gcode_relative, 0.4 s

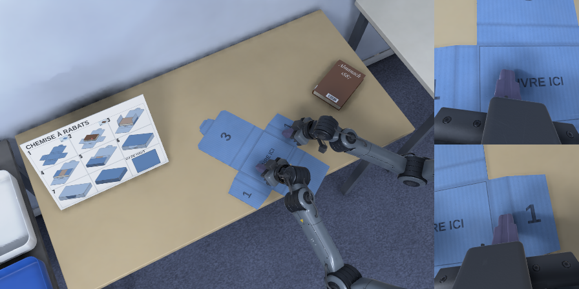R 694 -135 20, 59 3 -81, 5 -100 0, 0. L 704 42 20, 66 -11 -75, -16 -99 0, 0. Base. Camera 499 638 1520, 24 -35 -90, -83 -55 0

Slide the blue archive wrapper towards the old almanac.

T1 G91 G1 X-75.7 Y-8.7 Z0.3 A-0.2 B1.3 C-1.2 S0.0
T2 G91 G1 X-47.7 Y-15.7 Z-0.3 A0.1 B0.8 C0.1 S0.0
